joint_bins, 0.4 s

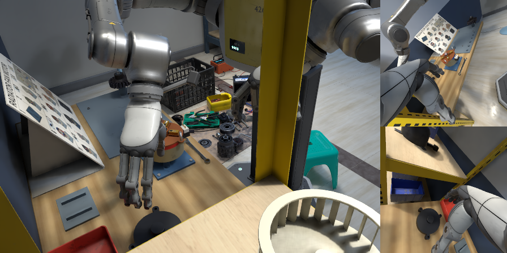R joints 104 19 -89 63 -91 51 -144, 674 194 142, 0 0 -100, 82 57 0, 104, tips 8 -18 128, 25 120 130, 6 121 131, -11 122 126. L joints 117 107 -116 131 -66 44 162, 411 268 187, -1 0 -100, -61 79 0, 104, tips 9 10 133, 26 -112 134, 7 -112 135, -11 -43 71. Torso joints 660. Base. Camera 901 583 553, -53 -63 -56, -72 69 -8

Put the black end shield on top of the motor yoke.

124 122 127 119 127 125 125 255 128 128 128 128 128 128 128 128 128 128 128 128 128 128 128 128 128 128 128 254 128 128 128 128 128 128 128 128 128 128 128 128 128 128 128 128
